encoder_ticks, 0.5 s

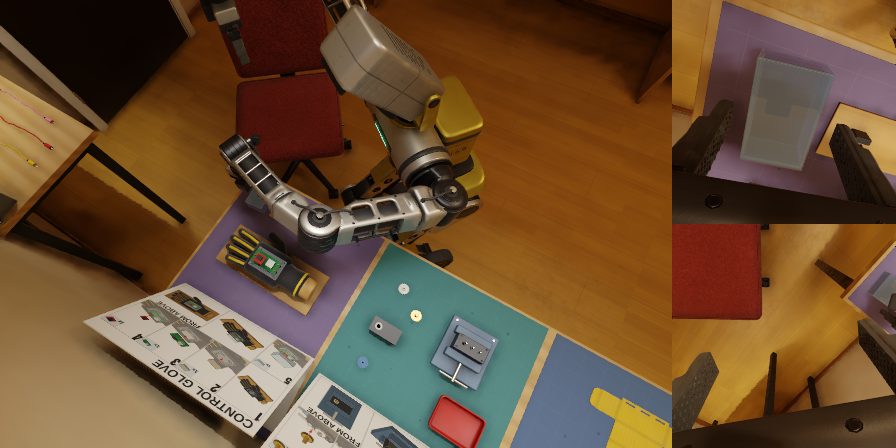R joints -16 143 45 77 -41 112 -153, 372 -281 1130, 0 0 -100, 0 100 0, 110. L joints 105 2 -99 72 -74 87 -67, 463 -49 835, 0 0 -100, -71 71 0, 76. Torso joints 229. Base. Camera 336 496 1778, -5 -36 -93, -94 32 -8
1861,3679,2564,2925,1586,3323,309,110,3238,2069,922,2866,1210,3034,1290,76,229,0,0,2048

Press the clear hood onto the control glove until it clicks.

1861,3679,2564,2925,1586,3323,309,110,3205,2071,901,2874,1185,3001,1293,76,229,0,0,2048
